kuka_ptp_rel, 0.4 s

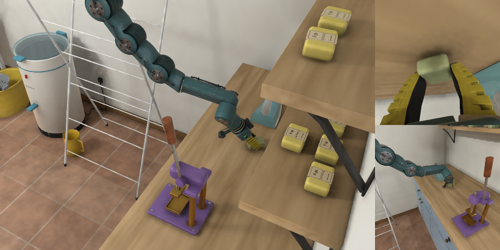R joints -9 37 -2 47 27 -50 -45, 602 127 30, 47 43 -77, -68 74 0, 43. Torso joints 449. Camera 838 -987 1110, -33 66 -67, 88 47 2

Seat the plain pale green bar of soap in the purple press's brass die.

PTP_REL {A1 0.25, A2 -6.49, A3 5.61, A4 9.98, A5 -2.62, A6 -8.32, A7 4.53}
GRIP(34.2)
